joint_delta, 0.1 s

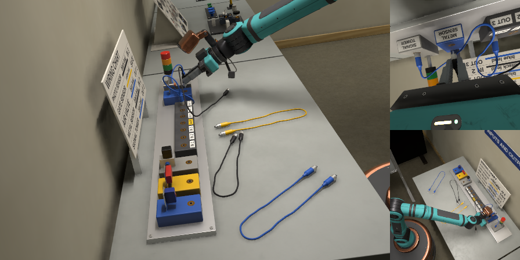R joints 49 7 111 76 26 -91, 650 -530 90, 81 -28 -52, 32 95 -1, 12. Camera 1005 703 627, -24 -83 -50, -93 35 -14

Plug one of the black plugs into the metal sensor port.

R499502501505499495488
